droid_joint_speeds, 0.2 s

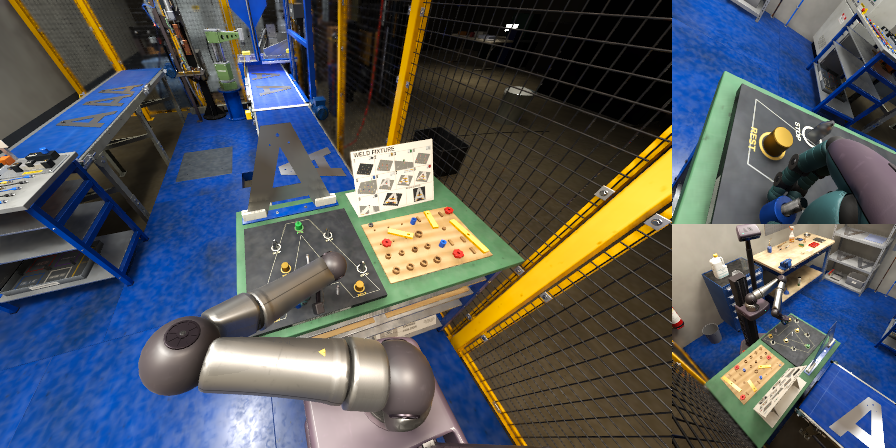R joints -71 73 -74 133 -64 -91 46, 362 156 46, 0 0 -100, 35 94 0, 14, tips 15 33 124, 25 62 125, 6 63 125, -10 43 56, -22 41 51. Torso joints 722. Base. Camera 18 132 759, 66 -20 -72, -29 -96 0

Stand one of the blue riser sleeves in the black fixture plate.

[0.00, 0.00, 0.00, 0.00, 0.00, 0.00, 0.00, 0.99, -0.010, -0.101, 0.040, 0.013, 0.062, 0.022, 0.004, 0.054, 0.023, 0.000, 0.000, 0.000, 0.000, 0.000, 0.000, 0.000, 0.000, 0.000, 0.00]
